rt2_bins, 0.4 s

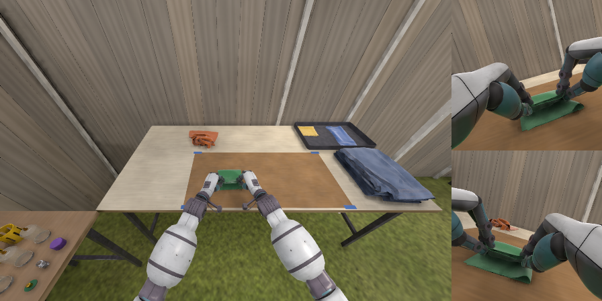R 652 -81 838, 54 39 -74, 81 0 59, 0, tips 17 48 154, 30 62 155, 6 66 154. L 642 25 836, 54 -39 -74, -81 0 -59, 0, tips 20 -52 154, 30 -66 156, 6 -65 155. Base. Head 0 42. Camera 119 0 1550, 74 0 -67, 0 -100 0

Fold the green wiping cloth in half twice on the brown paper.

0 121 127 126 128 128 128 255 128 128 128 128 128 128 128 128 128 122 127 124 128 128 128 255 128 128 128 128 128 128 128 128 128 128 128 128 128 128
